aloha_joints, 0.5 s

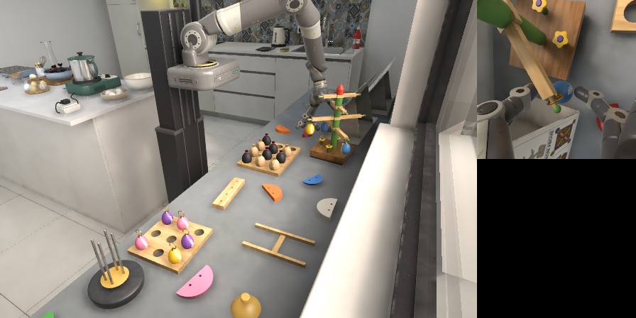R joints -13 64 40 102 -103 65 -94, 527 306 898, 30 -22 -93, -95 -5 -30, 58, tips 0 -42 176, 30 125 157, 0 39 178, -30 122 160. Torso joints 921. Base. Camera 840 -1044 1451, -45 76 -48, 87 49 -3
[-0.219, 1.124, 0.692, 1.780, -1.804, 1.131, -1.638, 0.38, 0.000, -0.042, 0.176, 0.030, 0.125, 0.157, 0.000, 0.039, 0.178, -0.030, 0.122, 0.160, 0.921, 0.000, 0.000, 0.000]

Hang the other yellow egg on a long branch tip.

[-0.244, 1.058, 0.729, 1.811, -1.747, 1.173, -1.653, 0.38, 0.000, -0.042, 0.176, 0.030, 0.125, 0.157, 0.000, 0.039, 0.178, -0.030, 0.125, 0.156, 0.921, 0.000, 0.000, 0.000]
